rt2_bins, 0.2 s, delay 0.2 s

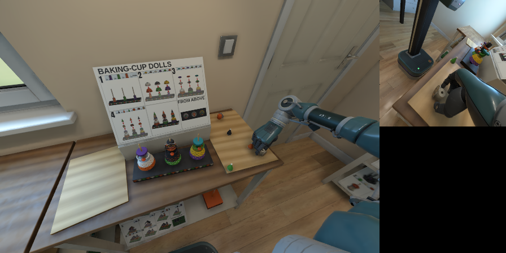R 391 -436 793, -7 -2 -100, -26 97 0, 26, tips 15 18 124, 15 75 126, 7 44 74, -10 40 66, -22 39 60. Base. Head -14 43. Camera 132 -26 1279, 71 -18 -69, -25 -97 0

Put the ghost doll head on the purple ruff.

0 128 128 128 128 128 128 210 128 129 128 128 126 128 128 128 128 128 128 128 128 128 128 128 128 128 128 128
